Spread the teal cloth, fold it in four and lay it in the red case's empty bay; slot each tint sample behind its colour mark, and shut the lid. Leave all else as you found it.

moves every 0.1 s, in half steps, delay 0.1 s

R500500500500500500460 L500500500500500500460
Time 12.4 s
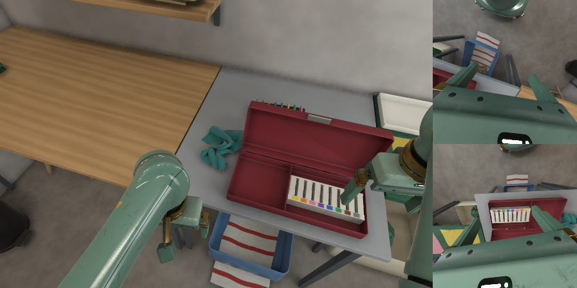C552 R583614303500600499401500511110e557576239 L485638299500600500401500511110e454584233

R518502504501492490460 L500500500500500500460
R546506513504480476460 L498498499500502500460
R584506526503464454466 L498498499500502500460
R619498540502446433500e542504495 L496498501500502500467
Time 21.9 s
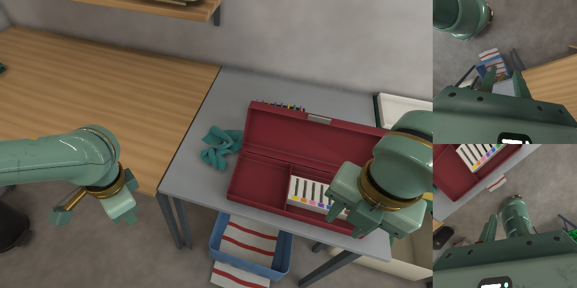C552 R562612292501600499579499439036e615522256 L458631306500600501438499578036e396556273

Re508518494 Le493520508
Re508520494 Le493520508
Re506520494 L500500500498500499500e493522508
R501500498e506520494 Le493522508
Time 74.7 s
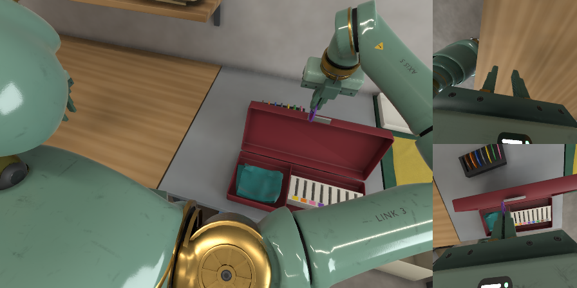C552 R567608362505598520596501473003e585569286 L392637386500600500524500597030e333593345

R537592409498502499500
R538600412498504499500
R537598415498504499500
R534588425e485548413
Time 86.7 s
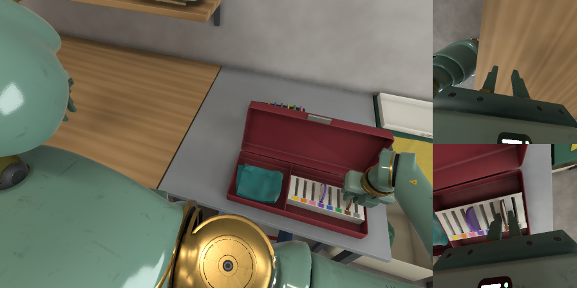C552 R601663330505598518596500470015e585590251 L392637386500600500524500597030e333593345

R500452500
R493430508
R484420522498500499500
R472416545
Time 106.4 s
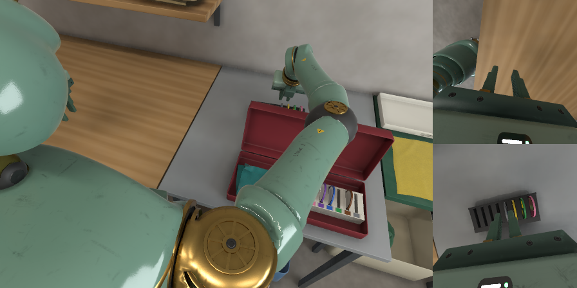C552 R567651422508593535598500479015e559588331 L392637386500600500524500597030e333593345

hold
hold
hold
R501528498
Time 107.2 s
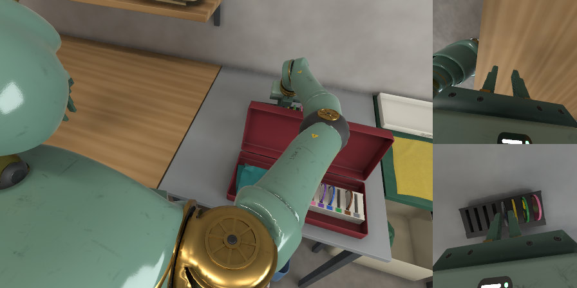C552 R567662422508593536598499480015e558593332 L392637386500600500524500597030e333593345

hold
R501500498
hold
R500500500500500500485
hold
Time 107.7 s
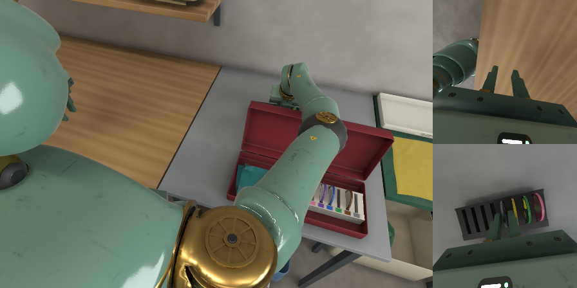C552 R567664422508593537598500480015e558595332 L392637386500600500524500597030e333593345

hold
R501498498
R501494498
R501474498
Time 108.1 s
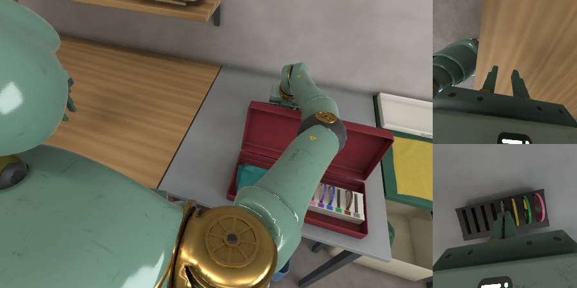C552 R567664422508593537598500480003e558595332 L392637386500600500524500597030e333593345

R501452498
R501428498
R503414492
R511408468496500501500
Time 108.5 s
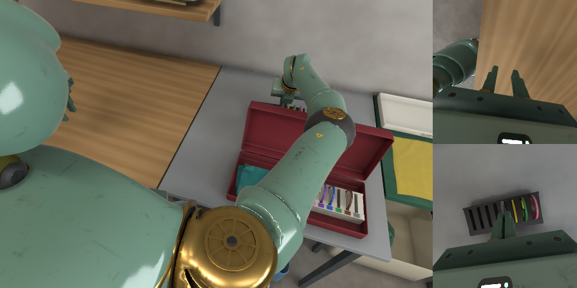C552 R567654422508592537598500480003e560590330 L392637386500600500524500597030e333593345

R525408439491502501500
R535412415489504501500
R542416400489506501500
R544416395487506502500
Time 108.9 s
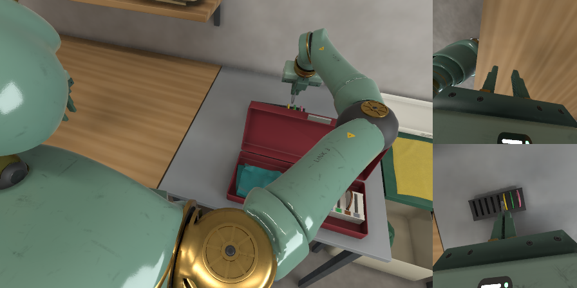C552 R572634411509594533598498479003e570578320 L392637386500600500524500597030e333593345

R544418395487504502500
R542422394487504502500
R542426389487504502500
R535444383485504506500
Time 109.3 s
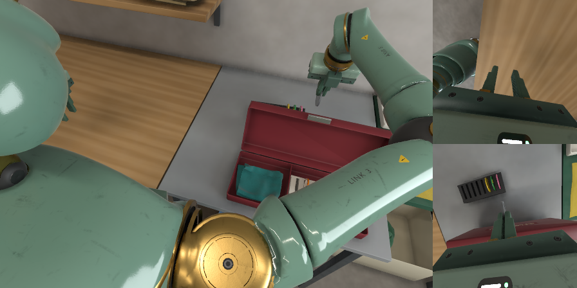C552 R581616388509596526597497475003e580570302 L392637386500600500524500597030e333593345

R528466374484504509500
R526496374488502511500
R528528381490500509500
R534560393
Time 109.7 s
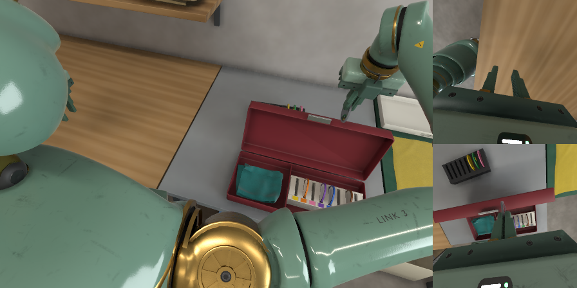C552 R588608362505598517596500473003e586571282 L392637386500600500524500597030e333593345

R540584406497502501500
R543596411501504498500
R543596417503502497500e486564411
R539590422503502497500e481562420
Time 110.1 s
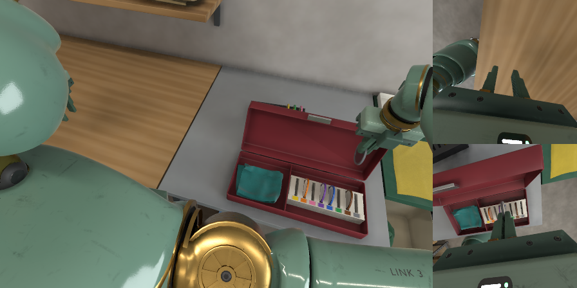C552 R596625340503599516596501472003e587584261 L392637386500600500524500597030e333593345

R534580431503502497500
R526560448
R518538466
R510518484
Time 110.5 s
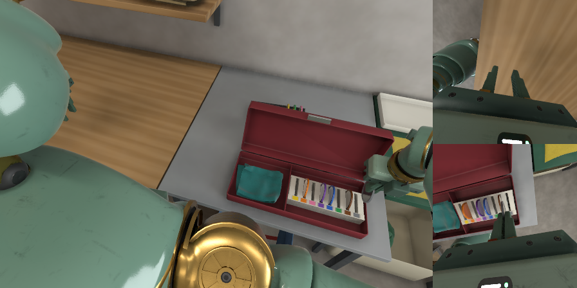C552 R604642326505598518596500471003e583594246 L392637386500600500524500597030e333593345

hold
R499500497
hold
hold
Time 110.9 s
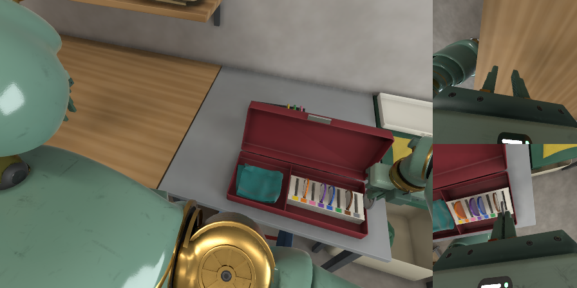C552 R605645324506598518596500471003e583595244 L392637386500600500524500597030e333593345

hold
R504518512500502500500
R507536523
R507542523
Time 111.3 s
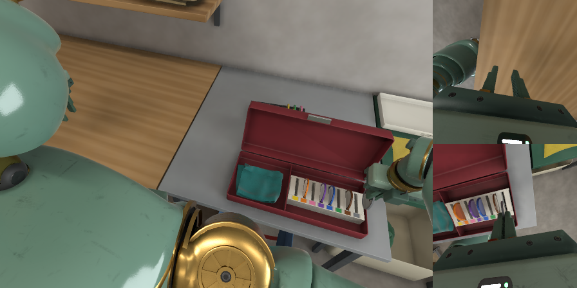C552 R606648325505598517595500470003e583595245 L392637386500600500524500597030e333593345

R503542516503500499500
R502542507e504490508
R501540503e504486508
R500536500e504488508
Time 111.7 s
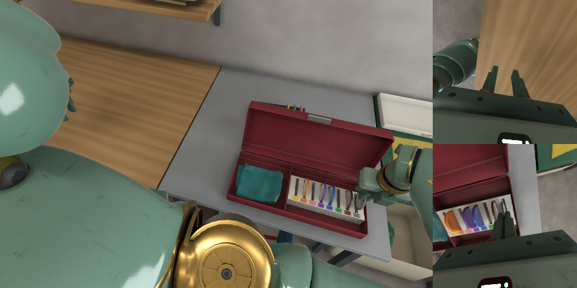C552 R606657328506598518595500470003e585593249 L392637386500600500524500597030e333593345

R498528499e503492505
R498516499e501496503
Re501498503
hold
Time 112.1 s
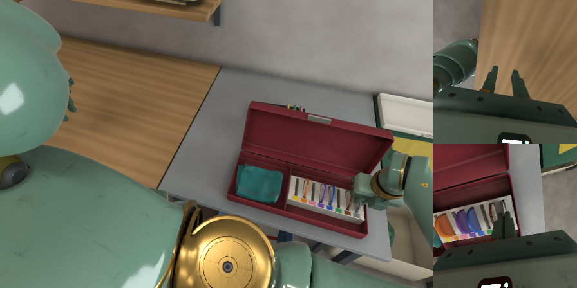C552 R606663328506598519595500470003e585591250 L392637386500600500524500597030e333593345

hold
R501498498500500500514
R501498498500500500512
hold
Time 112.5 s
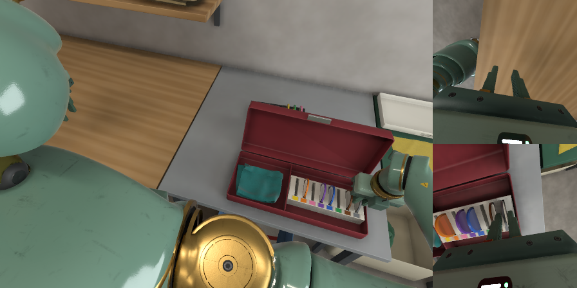C552 R606663328506598518595500470017e585591250 L392637386500600500524500597030e333593345

hold
R500496500
R498470499
R497442501
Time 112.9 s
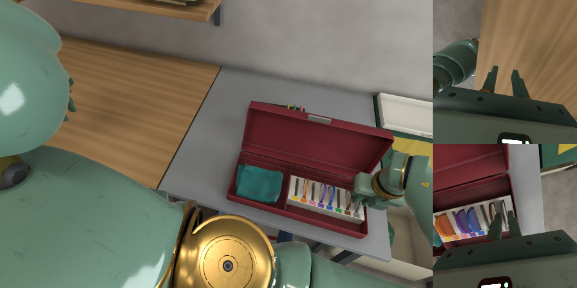C552 R606662328506598518595500470015e585591250 L392637386500600500524500597030e333593345

R492426512
R486418529502500501500
R473412554504498499500
R462408576505496497500
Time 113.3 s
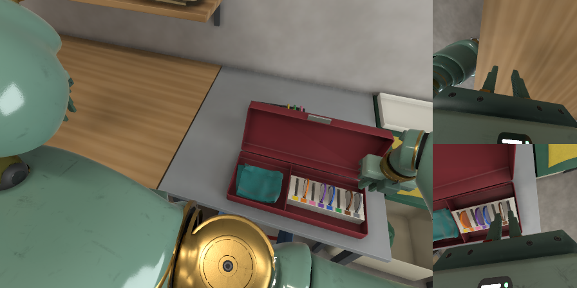C552 R604645333506598520595500470015e585589250 L392637386500600500524500597030e333593345

R459408583505496497500
R459408585505496497500
R460416586504496499500
R461428590504498499500e498452586 Le500498500
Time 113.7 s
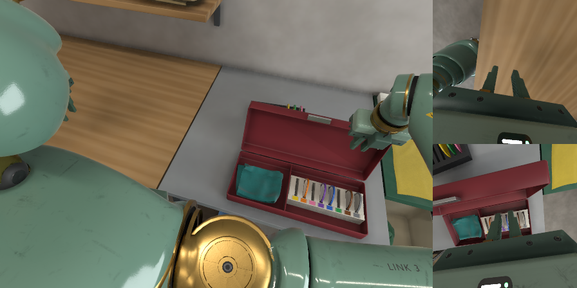C552 R595625352507597524596499473015e588582265 L392637386500600500524500597030e333593345

R464458602502498501500
R469490612499498502500
R470524614499496504500
R470546612504496501500
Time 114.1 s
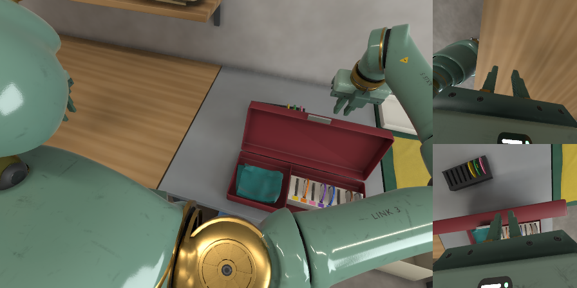C552 R588618375506597524597501475015e586573286 L392637386500600500524500597030e333593345

R468562607509496499500
R467572603511496498500
R468578601512498496500
R467580599512498496500
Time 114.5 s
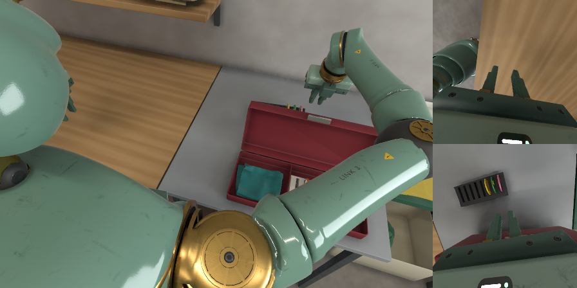C552 R580632398505596528597501477015e578575308 L392637386500600500524500597030e333593345

R469574591512496496500
R473564580509496497500
R483548557509498497500
R490532537
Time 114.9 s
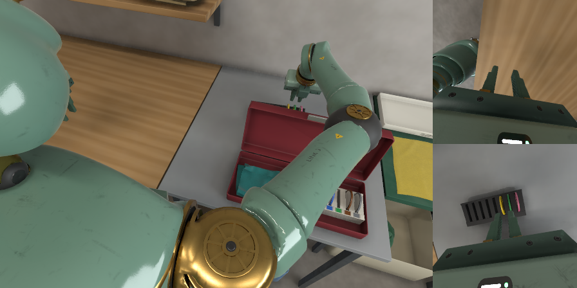C552 R573647417506594534598501480015e566585325 L392637386500600500524500597030e333593345

R496516518
R500506506
hold
hold
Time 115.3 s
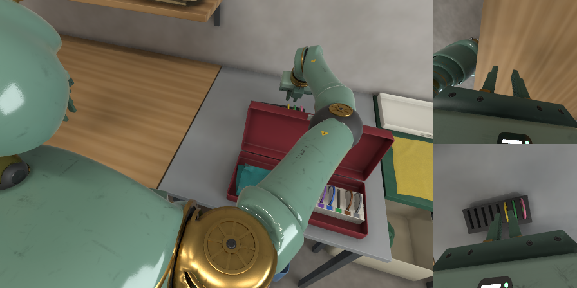C552 R572650421507593536598500480015e561588330 L392637386500600500524500597030e333593345

hold
hold
R501518498
R501536498
R501548498
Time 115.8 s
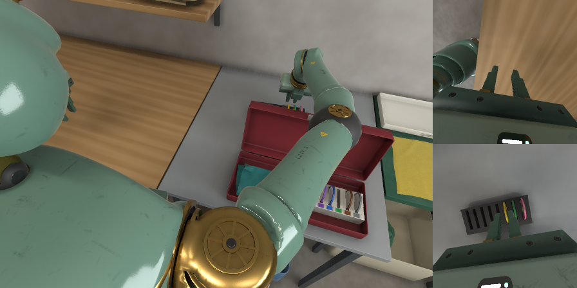C552 R573653421507593536598500480015e561589330 L392637386500600500524500597030e333593345

R500546500
R498538499
R498526499
R501514498
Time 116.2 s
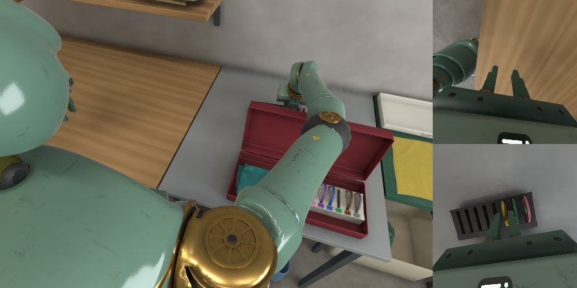C552 R573662421507593536598500480015e559594331 L392637386500600500524500597030e333593345

hold
hold
hold
R500498500500500500485
hold
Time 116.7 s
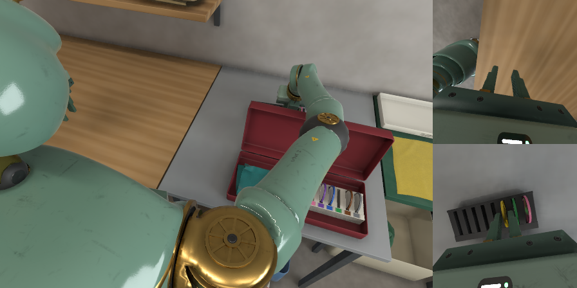C552 R573664421507593536598500480015e558596331 L392637386500600500524500597030e333593345

hold
hold
R501486498
R501464498
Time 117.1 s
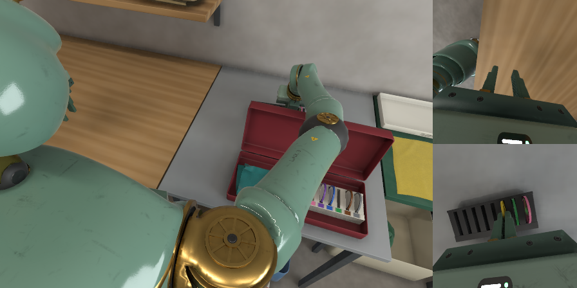C552 R573663421507593536598500480003e558596331 L392637386500600500524500597030e333593345

R501440498
R499420497
R500408481
R501402454
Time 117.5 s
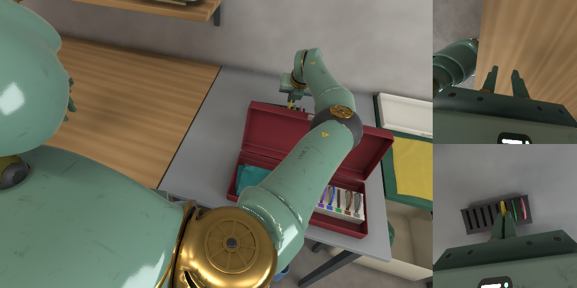C552 R573649421508593537598500480003e561589330 L392637386500600500524500597030e333593345

R500402426
R500406407499502502500e564442412
R499408396
R498408394
